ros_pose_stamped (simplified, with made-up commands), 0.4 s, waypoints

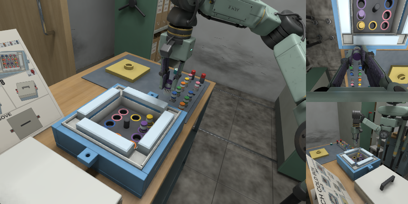R 645 -29 978, -1 -1 -100, 100 -1 -1, 20. Base. Camera 488 452 1260, 31 -75 -58, -87 -47 13
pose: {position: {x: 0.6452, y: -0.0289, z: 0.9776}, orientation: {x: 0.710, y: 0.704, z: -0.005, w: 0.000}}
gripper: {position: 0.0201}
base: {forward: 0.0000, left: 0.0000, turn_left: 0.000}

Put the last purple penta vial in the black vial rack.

pose: {position: {x: 0.6573, y: 0.0832, z: 0.9553}, orientation: {x: 0.707, y: 0.707, z: -0.001, w: 0.000}}
gripper: {position: 0.0143}
base: {forward: 0.0002, left: -0.0001, turn_left: 0.000}
